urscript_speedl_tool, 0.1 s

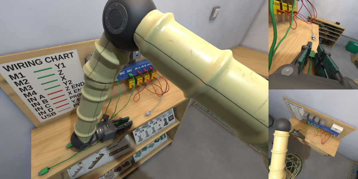R -35 557 383, 80 30 52, 55 -1 -83, 19. Camera 1387, 0 64 77, 100 -1 0

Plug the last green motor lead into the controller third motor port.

speedl(in_tool([0.117, -0.011, -0.041, 0.04, 0.00, -0.02]), a=5)
rq_move(255)
